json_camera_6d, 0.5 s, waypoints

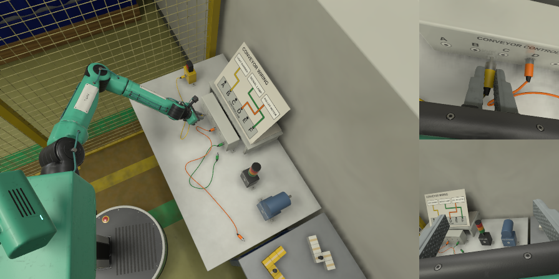R -24 410 694, 71 -56 44, 67 72 -16, 110. L -48 -126 1527, 54 5 84, 45 83 -34, 13. Base. Camera 1460, 5 -39 -92
{"right": {"position": [-0.024, 0.410, 0.694], "rotation": [0.224, -0.407, -0.885, 0.672, 0.722, -0.162], "gripper": 0.110}, "left": {"position": [-0.048, -0.126, 1.527], "rotation": [0.710, -0.562, -0.423, 0.449, 0.825, -0.343], "gripper": 0.013}, "base": [0.000, 0.000, 0.000]}

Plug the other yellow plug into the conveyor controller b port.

{"right": {"position": [-0.024, 0.411, 0.694], "rotation": [0.224, -0.407, -0.886, 0.672, 0.722, -0.161], "gripper": 0.110}, "left": {"position": [-0.047, -0.133, 1.583], "rotation": [0.713, -0.556, -0.428, 0.440, 0.829, -0.344], "gripper": 0.000}, "base": [0.000, 0.000, -0.001]}
